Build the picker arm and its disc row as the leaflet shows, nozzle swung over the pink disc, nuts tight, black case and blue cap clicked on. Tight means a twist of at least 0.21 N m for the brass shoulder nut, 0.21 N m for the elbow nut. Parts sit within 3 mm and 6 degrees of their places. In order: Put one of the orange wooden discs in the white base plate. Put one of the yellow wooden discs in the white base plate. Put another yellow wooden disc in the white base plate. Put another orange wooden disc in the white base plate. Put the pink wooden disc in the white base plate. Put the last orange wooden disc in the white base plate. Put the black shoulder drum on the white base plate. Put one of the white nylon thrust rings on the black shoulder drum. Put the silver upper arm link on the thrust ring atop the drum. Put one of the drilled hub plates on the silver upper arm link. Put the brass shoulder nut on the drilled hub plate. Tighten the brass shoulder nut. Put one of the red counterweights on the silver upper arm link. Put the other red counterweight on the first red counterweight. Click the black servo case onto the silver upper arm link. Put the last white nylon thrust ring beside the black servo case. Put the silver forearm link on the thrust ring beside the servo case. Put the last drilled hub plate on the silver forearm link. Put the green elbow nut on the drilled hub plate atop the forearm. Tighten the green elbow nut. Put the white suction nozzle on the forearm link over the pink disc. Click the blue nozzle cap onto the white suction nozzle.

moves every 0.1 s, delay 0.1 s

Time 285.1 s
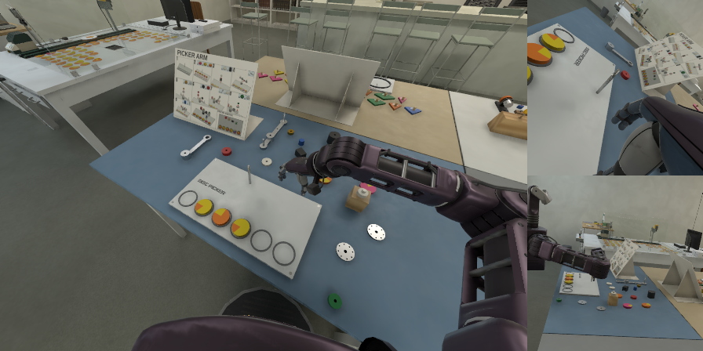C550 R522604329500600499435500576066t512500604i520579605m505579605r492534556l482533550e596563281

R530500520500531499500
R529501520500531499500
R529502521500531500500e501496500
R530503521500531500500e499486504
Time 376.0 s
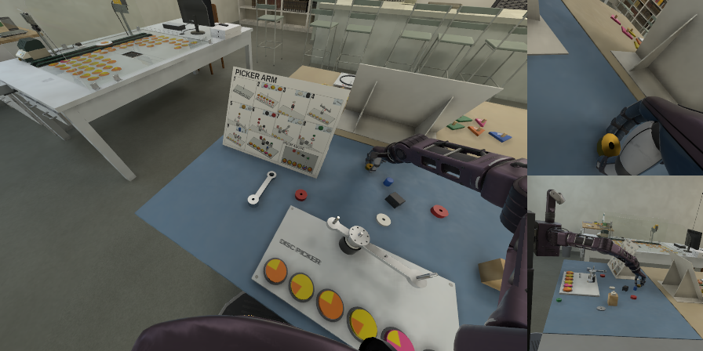C550 R599622364500600500518500598026t513519605i520558605m505558606r492534555l482532550e599551280

Rt500504499i500499499m500498499
Rt501511497i499497499m500495498r500500498l500501499
R499498500t501515496i499496498m500493498l501500498
R499495500t501513497i499494499r500500497l501500498
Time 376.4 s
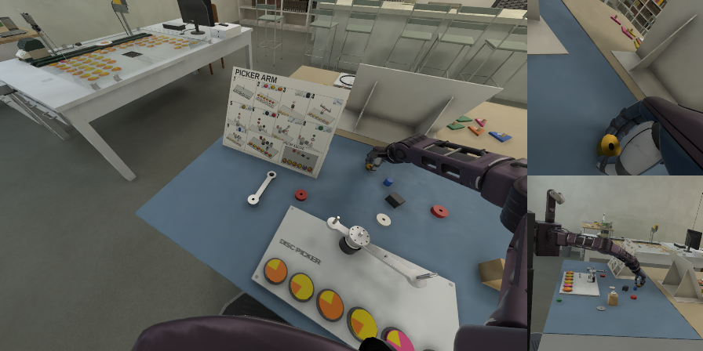C550 R599622364500600500518500598024t513519605i520555605m505557605r492534555l482532550e599551280

R499489499i499493498m500492497l501500498
R499484499t501513497r500500498l501500498
R499486499r500500498l500500498
Rt501516496r500500498l500500498
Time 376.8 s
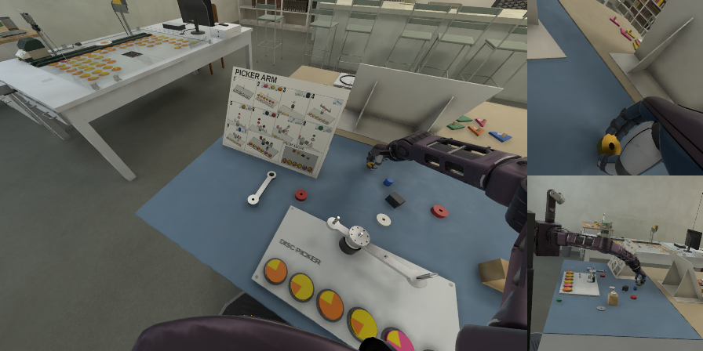C550 R600619364500600500518500598022t513521604i520555605m505556605r492534552l483533547e599550279

Rt502517495i499493498m499491497r500500498l500500498
Rt502518495i499492498r500500498
Rr500501498l500501498
R498494499500499500500
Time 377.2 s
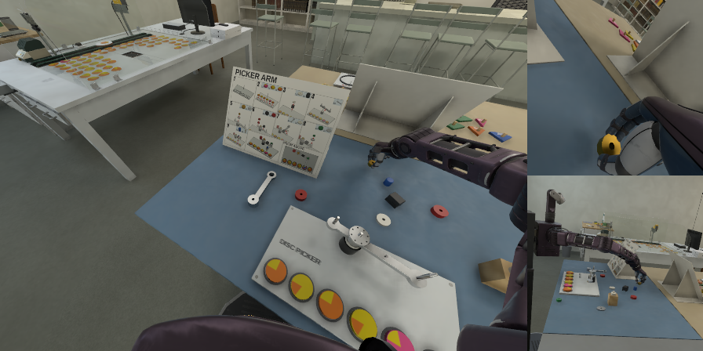C550 R599617364500600500518500598021t513521604i520555605m505556605r492533550l482533545e600549279

R498483499500496500500
R497469498500492500500
R494457496500486500500t501517495r499501499l500501499
R489450494500482500500e507482487
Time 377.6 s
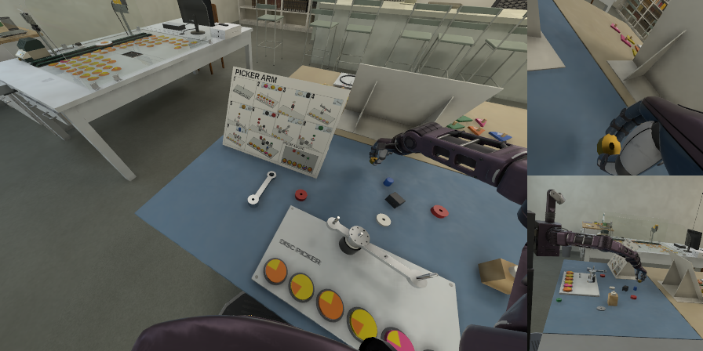C550 R599611364500600500513500599021t513521604i520555605m505556605r492534548l482534544e601547277

R482449491500479500500e506481488
R475451488500477500500e505482489
R468458484500476500500
R461467481500476500500
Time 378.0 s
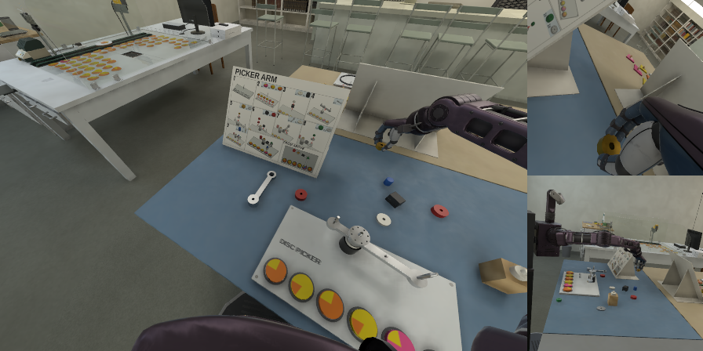C550 R593591361500600500484500599021t513521604i520555605m505556605r491535547l482535543e603539272

R456476478500477500500
R453485476499477500500
R451492475499477501500
R450497474499476501500
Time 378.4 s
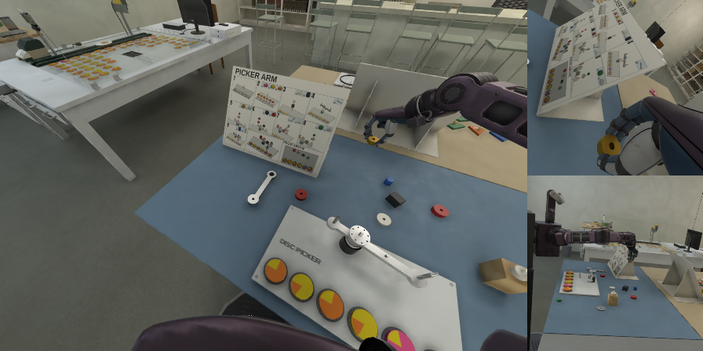C550 R576580352501600501453500588021t513521604i520555605m505556605r491535547l482535543e605536268

R450500474499476500500e499499501
R449501475499477500500e497497504
R449503475500477501500e495499508
R451506476499477501500
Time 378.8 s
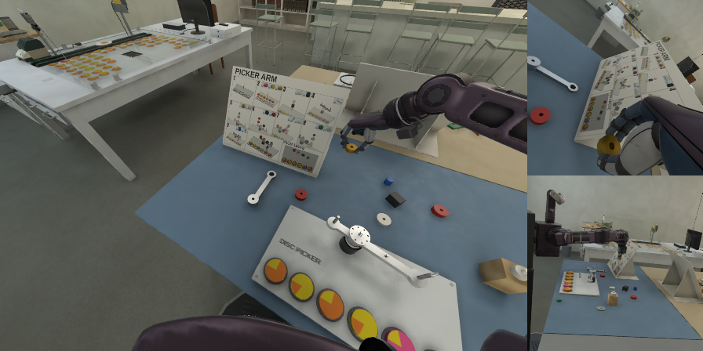C550 R557580342501600500427501568021t513521604i520555605m505556605r491535547l482535543e605535269

R456510477499478500500
R463512481500481500500
R474515487500486501500
R485514493500492501500
